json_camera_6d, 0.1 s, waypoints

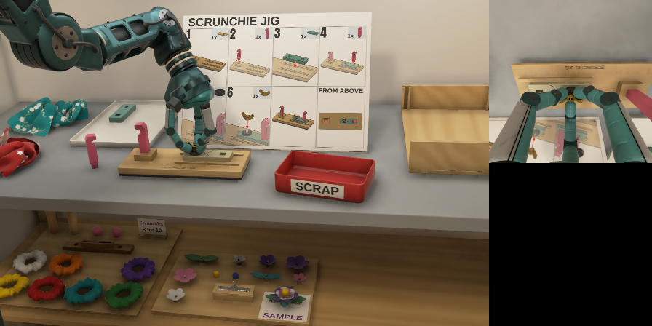R -101 -38 1221, 6 90 43, -75 -25 62, 14, tips 0 -14 152, 13 8 152, -15 9 151. Camera 541, -6 -90 -43
{"arm": {"position": [-0.101, -0.038, 1.221], "rotation": [-0.662, 0.359, -0.658, -0.747, -0.246, 0.617], "gripper": 0.014, "thumb": [0.000, -0.014, 0.152], "index": [0.013, 0.008, 0.152], "middle": [-0.015, 0.009, 0.151]}}

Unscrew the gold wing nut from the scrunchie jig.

{"arm": {"position": [-0.102, -0.039, 1.222], "rotation": [-0.661, 0.359, -0.659, -0.748, -0.245, 0.617], "gripper": 0.000, "thumb": [0.000, -0.006, 0.149], "index": [0.003, 0.002, 0.147], "middle": [-0.007, 0.004, 0.147]}}
